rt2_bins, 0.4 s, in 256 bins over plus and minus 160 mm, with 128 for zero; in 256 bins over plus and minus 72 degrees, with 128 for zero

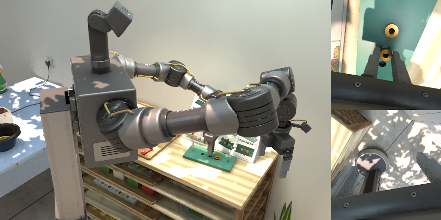R 533 -353 373, 0 0 -100, 0 -100 0, 110. L 583 173 52, 0 0 -100, -72 -69 0, 23. Base. Camera -66 -1075 1029, 27 84 -47, 95 -30 2

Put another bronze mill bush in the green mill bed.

0 128 128 128 128 128 128 0 128 127 122 128 128 128 226 128 128 128
